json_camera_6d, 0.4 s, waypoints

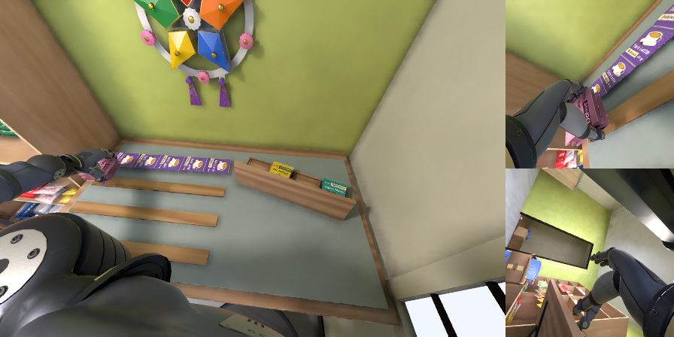R -209 450 445, -87 -37 33, -47 40 -79, 96, tips 15 -12 123, 21 106 124, 4 106 125, -13 107 122, -28 104 102. L -546 5 698, -19 48 86, -9 86 -50, 80, tips 15 1 125, 21 -95 126, 4 -93 125, -13 -93 121, -28 -92 108. Base. Head 26 49. Camera 605, 0 -66 -75
{"right": {"position": [-0.209, 0.450, 0.445], "rotation": [-0.160, 0.839, 0.520, -0.473, 0.397, -0.787], "gripper": 0.096, "thumb": [0.015, -0.012, 0.123], "index": [0.021, 0.106, 0.124], "middle": [0.004, 0.106, 0.125], "ring": [-0.013, 0.107, 0.122], "little": [-0.028, 0.104, 0.102]}, "left": {"position": [-0.546, 0.005, 0.698], "rotation": [0.977, 0.173, 0.125, -0.089, 0.862, -0.499], "gripper": 0.080, "thumb": [0.015, 0.001, 0.125], "index": [0.021, -0.095, 0.126], "middle": [0.004, -0.093, 0.125], "ring": [-0.013, -0.093, 0.121], "little": [-0.028, -0.092, 0.108]}, "base": [0.000, 0.000, 0.000], "head": [0.450, 0.849]}

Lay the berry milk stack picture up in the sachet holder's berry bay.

{"right": {"position": [-0.209, 0.450, 0.444], "rotation": [-0.160, 0.839, 0.520, -0.473, 0.397, -0.787], "gripper": 0.096, "thumb": [0.015, -0.012, 0.123], "index": [0.021, 0.106, 0.124], "middle": [0.004, 0.106, 0.125], "ring": [-0.013, 0.107, 0.122], "little": [-0.028, 0.104, 0.102]}, "left": {"position": [-0.543, 0.001, 0.694], "rotation": [0.977, 0.173, 0.125, -0.089, 0.862, -0.499], "gripper": 0.065, "thumb": [0.015, -0.030, 0.124], "index": [0.021, -0.081, 0.128], "middle": [0.004, -0.086, 0.125], "ring": [-0.012, -0.087, 0.122], "little": [-0.028, -0.093, 0.108]}, "base": [0.000, 0.000, 0.000], "head": [0.450, 0.849]}
